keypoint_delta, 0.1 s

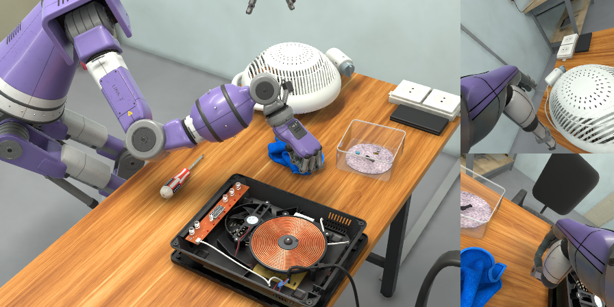R 136 1053 1246, 1 100 -1, 74 -1 -67, 0, tips 18 39 106, 19 52 107, 7 45 64, -10 42 58. L 78 879 1734, 0 100 0, -98 0 -19, 96, tips 15 12 123, 21 -106 124, 4 -106 125, -13 -107 122. Camera 1115, -2 62 78, 100 4 0

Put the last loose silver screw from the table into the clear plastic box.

R531474523501500498503499500t500503498i500496498m500500500r500499500 L500500500
